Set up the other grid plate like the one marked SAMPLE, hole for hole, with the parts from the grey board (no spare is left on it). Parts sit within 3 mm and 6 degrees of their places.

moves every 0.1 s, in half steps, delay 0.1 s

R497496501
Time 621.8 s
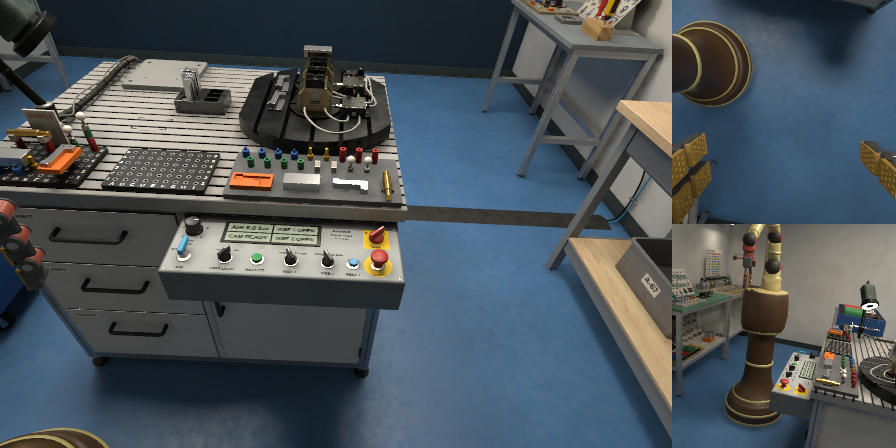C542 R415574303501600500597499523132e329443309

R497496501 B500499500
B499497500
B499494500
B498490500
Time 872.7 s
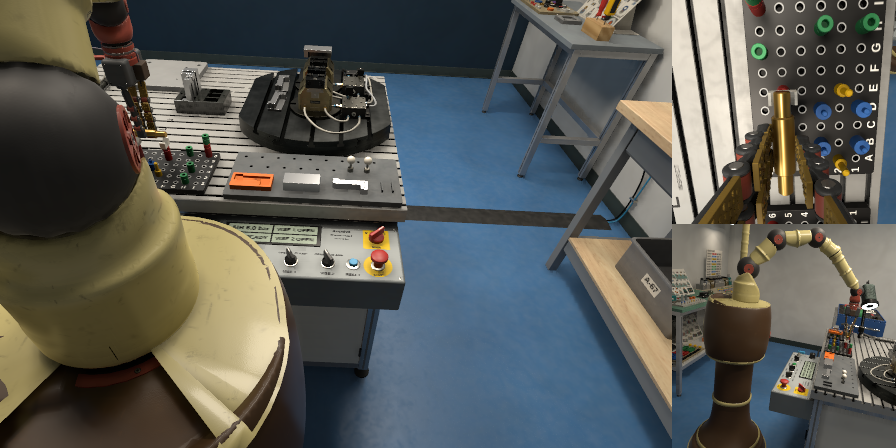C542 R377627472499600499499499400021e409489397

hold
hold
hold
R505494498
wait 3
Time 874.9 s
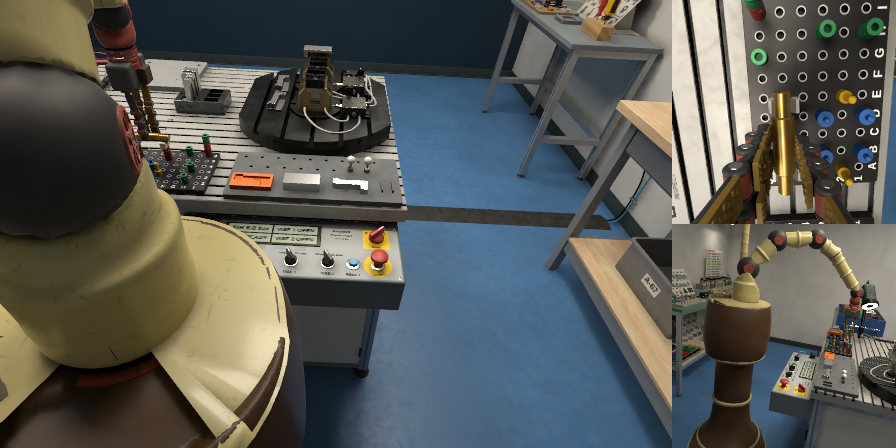C542 R378629472500600499499499400021e409491398

R503500497
R503500499
R503500499
hold
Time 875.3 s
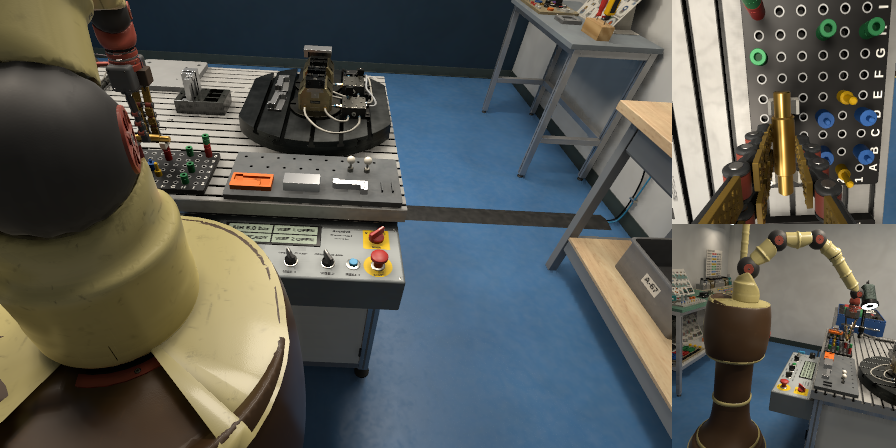C542 R378630472500600499499499400021e409491399

R502500496
R503500497
R503500497
hold
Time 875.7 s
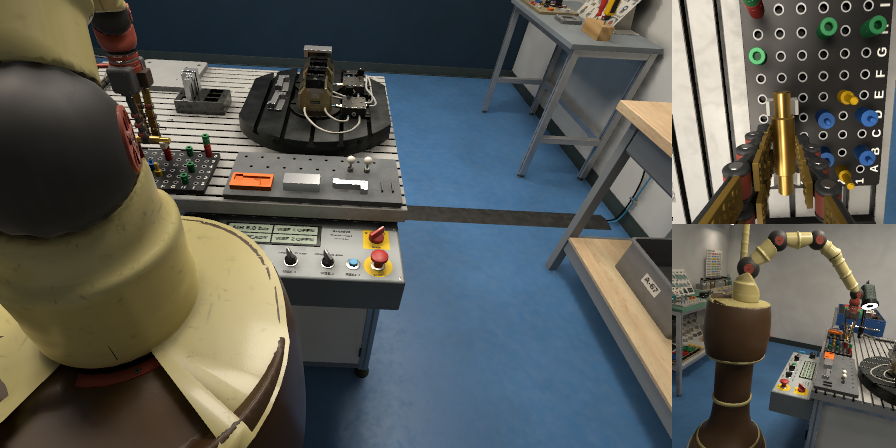C542 R378631472500600499499499400021e408492399

hold
hold
R503498499500500500514
R503498497500500500513
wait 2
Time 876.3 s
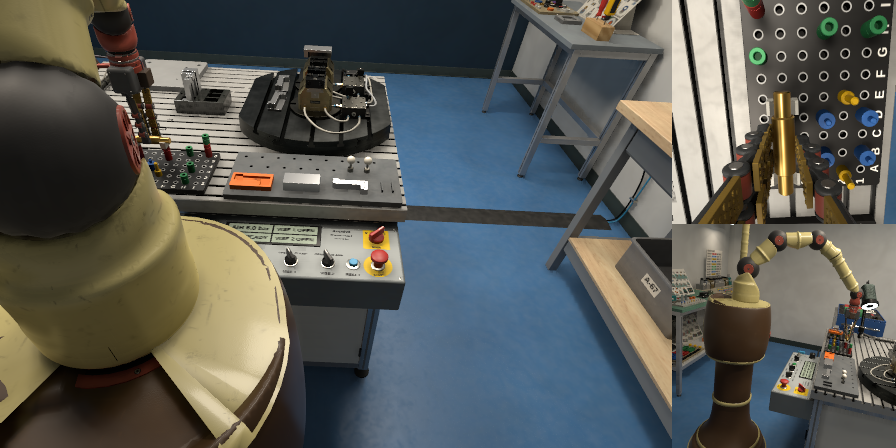C542 R378631472500600499499499400022e409492399

R503498499
hold
hold
hold
R503490499500500500519
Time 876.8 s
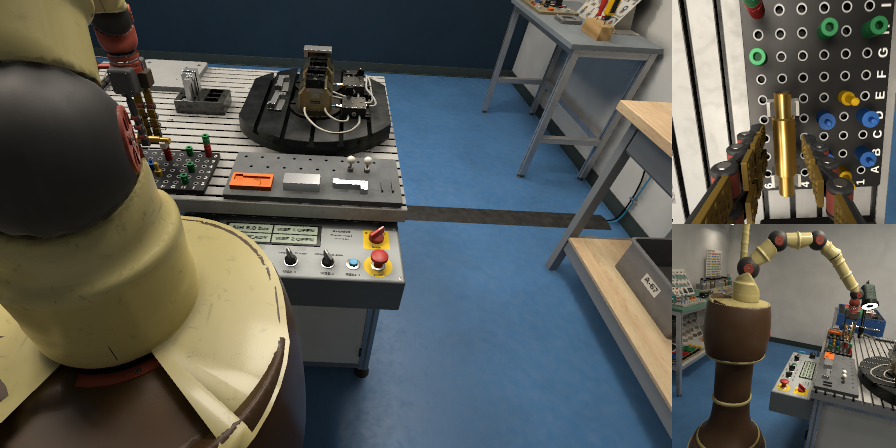C542 R379632472500600499499499400034e409492399

R503482499
R505472498
R516468494
R538474488
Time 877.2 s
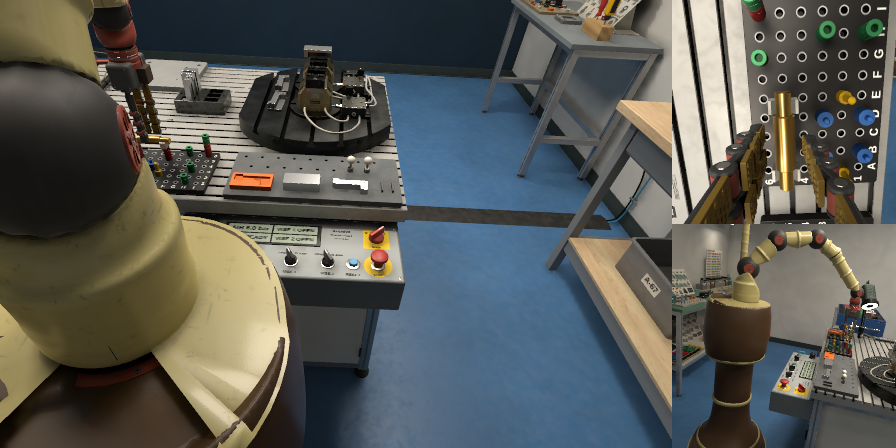C542 R379628472500600499499499400038e409491398

R560486480
R582496474
R598498474
R604496474
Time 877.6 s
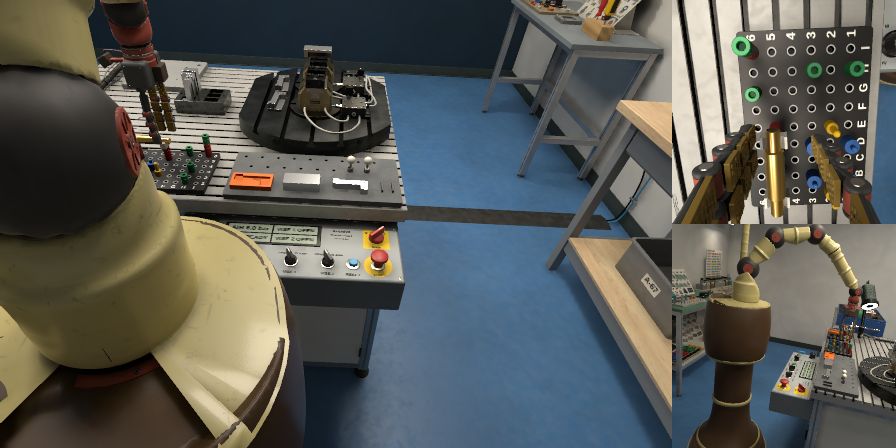C542 R391626468500600499499499400053e415485396

R606496470
R607496471501500498500
R609496472
R607494471
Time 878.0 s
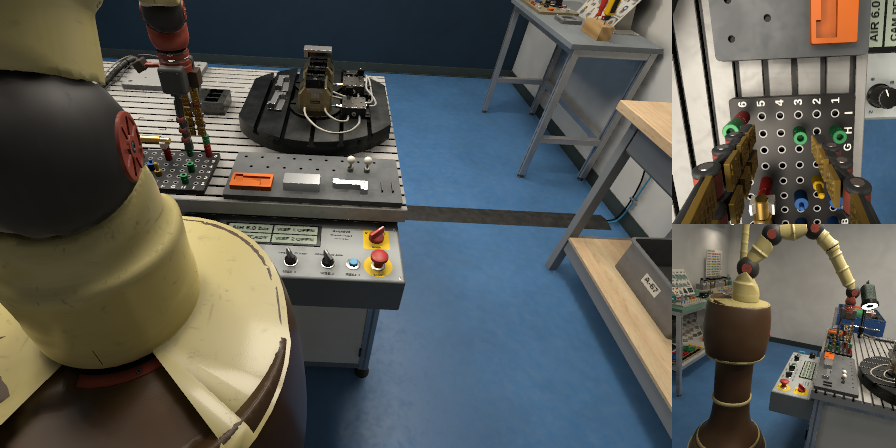C542 R413626463500600499499499400053e426480394

R606492470
R605492472
R606494475
R607496473
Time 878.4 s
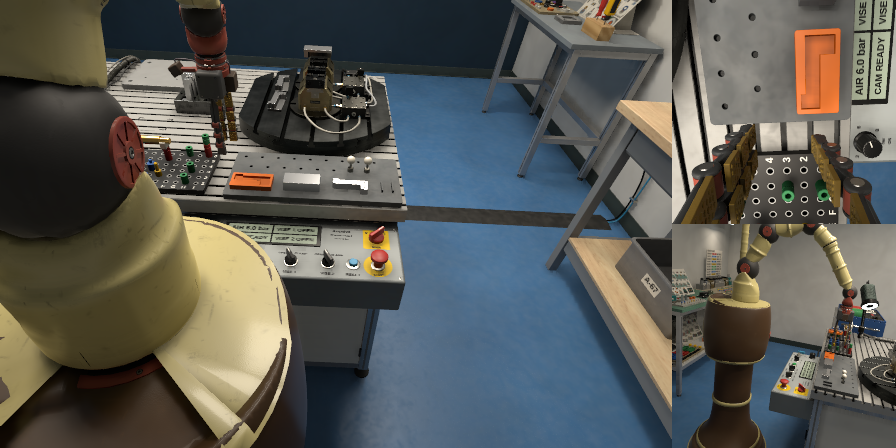C542 R434625458500600499499499400053e437476391

R605496472
R603496472
R601498471
R597498471
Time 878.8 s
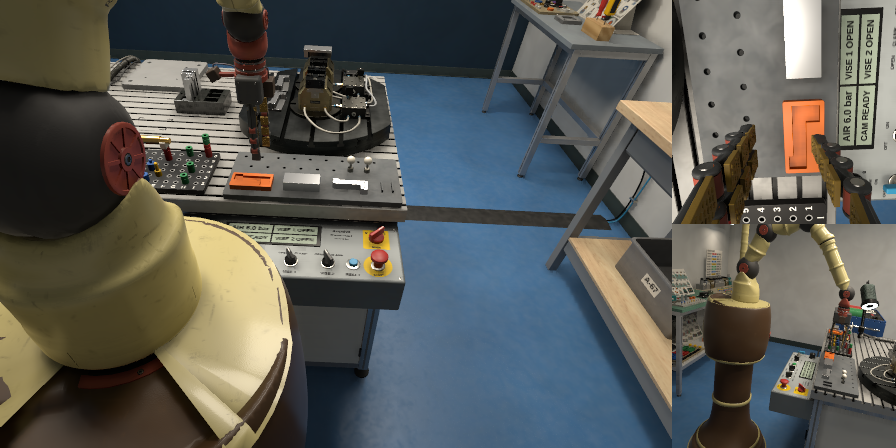C542 R455625453500600499499499400053e448474389

R589498474
R576496480
R564498481
R547502485
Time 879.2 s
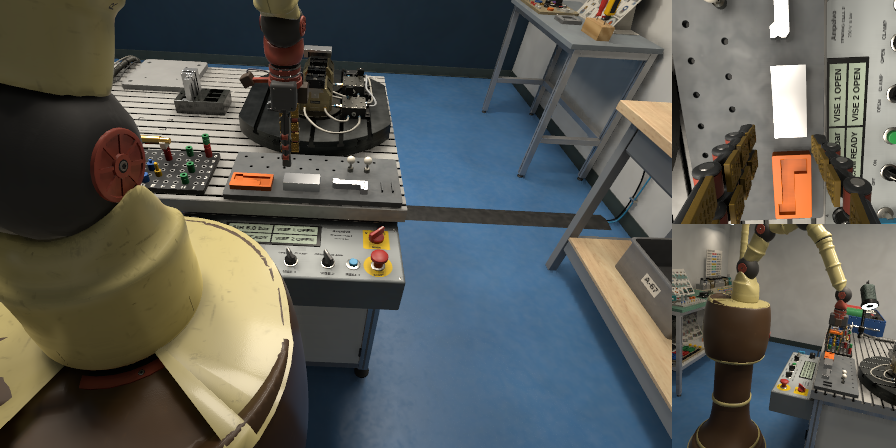C542 R472625448500600499499499400053e458473386

R532508490
R519514495
R510518496
R504520495
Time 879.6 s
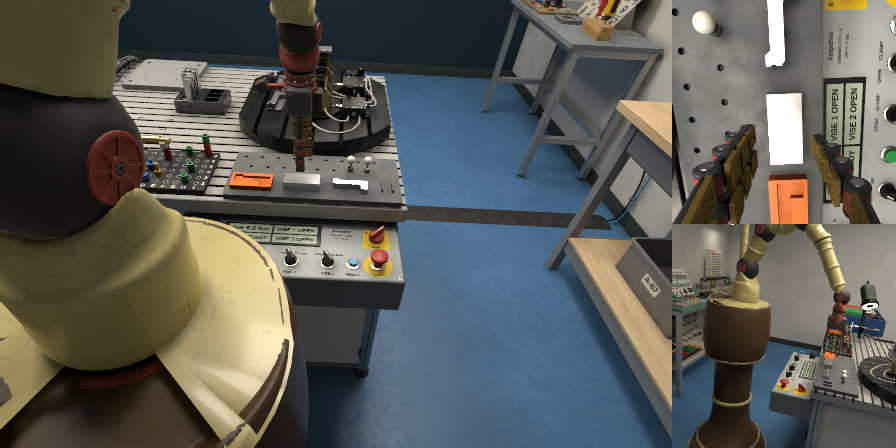C542 R479628447500600499499499400053e463474387

R500518496
R497516497
R497512497
R497508497
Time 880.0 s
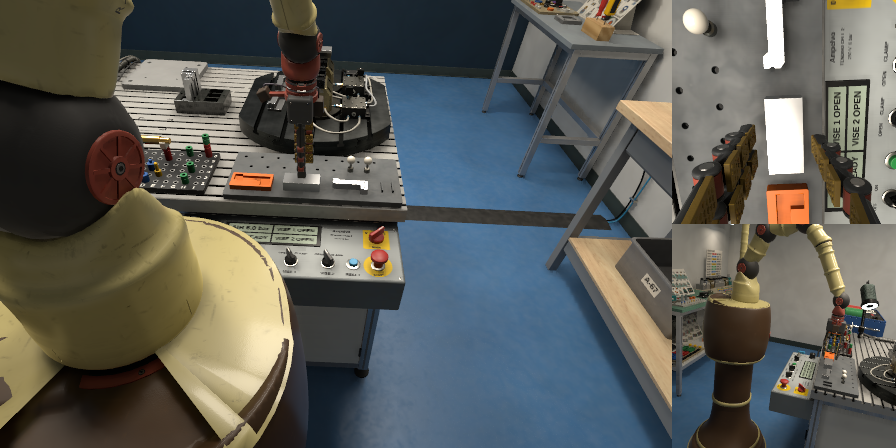C542 R479632447500600499499499400053e463477388

R499504497
R499502497
R499502497
hold
